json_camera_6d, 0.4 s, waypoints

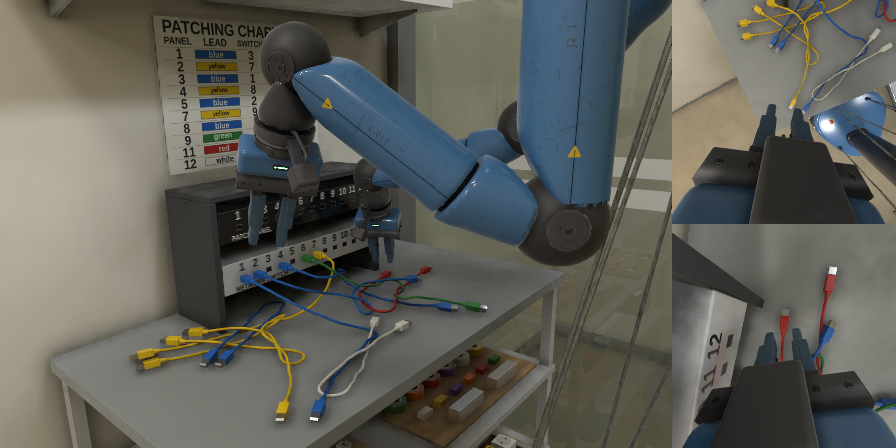R 109 72 1257, 16 78 60, 95 4 -31, 24. L -87 11 689, -20 82 54, 97 9 23, 24. Base. Camera 437, -4 -97 -24
{"right": {"position": [0.109, 0.072, 1.257], "rotation": [0.271, -0.619, 0.737, 0.949, 0.044, -0.313], "gripper": 0.024}, "left": {"position": [-0.087, 0.011, 0.689], "rotation": [-0.141, -0.565, 0.813, 0.970, 0.085, 0.227], "gripper": 0.024}, "base": [0.000, 0.000, 0.000]}

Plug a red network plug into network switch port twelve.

{"right": {"position": [0.117, 0.111, 1.285], "rotation": [0.284, -0.624, 0.728, 0.943, 0.046, -0.329], "gripper": 0.031}, "left": {"position": [-0.087, 0.011, 0.689], "rotation": [-0.141, -0.565, 0.813, 0.970, 0.085, 0.227], "gripper": 0.024}, "base": [0.000, 0.000, 0.000]}
